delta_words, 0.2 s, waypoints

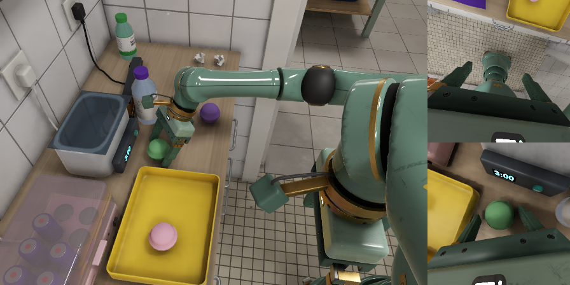R -120 647 510, -43 87 -23, -47 1 89, 81. L 139 373 151, 0 100 0, 12 0 99, 110. Camera 1527, 2 77 64, 100 -3 0

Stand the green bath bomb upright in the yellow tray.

R left 3 down 6 near 2 tipaway 0 L right 0
